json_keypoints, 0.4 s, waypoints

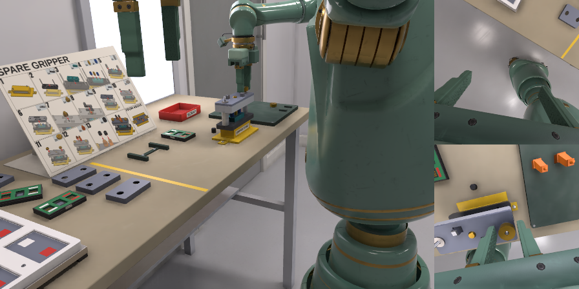R 369 -371 124, 1 0 -100, -26 -97 0, 34. L 338 334 323, 0 0 -100, 0 -100 0, 110. Base. Camera 118 826 400, 26 -90 -35, -96 -26 -4
{"right": {"points": [368.0, -370.5, 244.3, 376.1, -344.4, 124.4, 362.0, -396.7, 124.3]}, "left": {"points": [337.7, 334.1, 443.0, 337.8, 269.1, 323.0, 337.7, 399.1, 323.0]}, "base": [0.0, 0.0, 0.000]}

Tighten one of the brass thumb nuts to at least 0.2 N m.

{"right": {"points": [368.5, -370.4, 244.5, 374.1, -352.9, 124.6, 364.7, -387.9, 124.5]}, "left": {"points": [337.8, 334.1, 442.9, 337.9, 269.1, 322.9, 337.8, 399.1, 322.9]}, "base": [0.0, 0.1, 0.000]}
